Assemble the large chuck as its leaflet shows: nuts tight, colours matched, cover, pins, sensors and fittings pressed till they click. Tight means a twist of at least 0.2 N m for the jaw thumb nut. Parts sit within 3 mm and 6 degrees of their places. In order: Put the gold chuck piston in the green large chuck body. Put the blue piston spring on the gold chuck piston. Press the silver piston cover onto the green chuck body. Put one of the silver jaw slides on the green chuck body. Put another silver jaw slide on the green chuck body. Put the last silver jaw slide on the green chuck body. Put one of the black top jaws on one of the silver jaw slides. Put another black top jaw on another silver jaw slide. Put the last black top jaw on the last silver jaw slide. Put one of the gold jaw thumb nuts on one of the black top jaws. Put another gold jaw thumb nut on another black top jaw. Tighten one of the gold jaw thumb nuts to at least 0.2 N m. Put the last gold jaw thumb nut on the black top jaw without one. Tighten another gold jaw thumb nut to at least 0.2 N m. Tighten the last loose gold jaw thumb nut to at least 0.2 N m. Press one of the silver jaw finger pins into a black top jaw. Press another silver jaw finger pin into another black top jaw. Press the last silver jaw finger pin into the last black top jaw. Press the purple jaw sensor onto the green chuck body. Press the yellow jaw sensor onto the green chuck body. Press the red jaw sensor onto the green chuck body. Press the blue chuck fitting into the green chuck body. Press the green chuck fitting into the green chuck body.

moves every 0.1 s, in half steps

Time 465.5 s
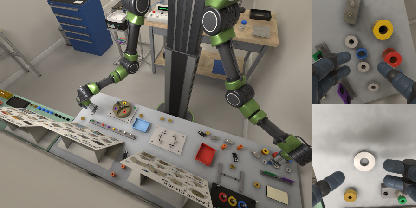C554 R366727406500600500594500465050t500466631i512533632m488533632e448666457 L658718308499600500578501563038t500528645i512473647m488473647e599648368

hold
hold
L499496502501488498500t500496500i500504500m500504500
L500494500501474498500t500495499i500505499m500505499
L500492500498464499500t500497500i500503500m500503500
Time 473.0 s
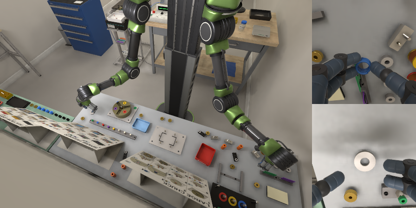C554 R366727406500600500594500465050t500466631i512533632m488533632e448678457 L635718301506599490565504576014t500517645i512487647m488485647e588666371

L382488492489540490500t500496499m500505499
L378490495492542494500i500503499
L377490499497542496500
L379488502501542498500m500505498
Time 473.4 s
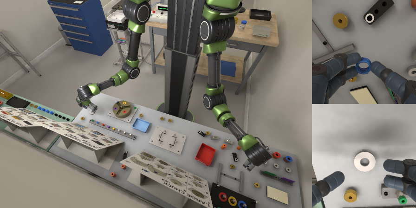C554 R366727406500600500594500465050t500466631i512533632m488533632e448678457 L615717299507599485581504558014t500518645i512487647m488485647e577673380

L382488506503542499500
L386488507504542500500
L388490511504542500500
L389490514504542500500
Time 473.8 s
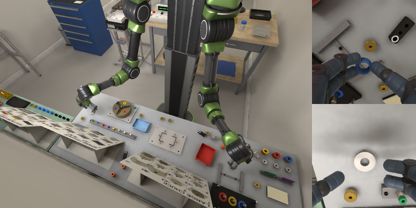C554 R366727406500600500594500465050t500466631i512533632m488533632e448678457 L596715300504599486593502537014t500518645i512487647m488485647e570676385

L389490518503542499500
L393490520503542499500
L394490523504540500500
L398490524504540500500
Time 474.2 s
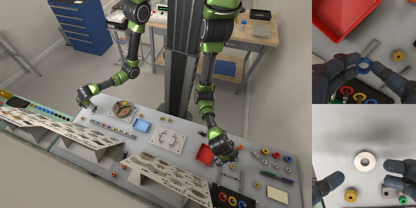C554 R366727406500600500594500465050t500466631i512533632m488533632e448678457 L578714303502599487599500514014t500518645i512487647m488485647e565679391

L399492525504540500500
L400492528507540499500
L402494529507540499500
L406492530507538499500
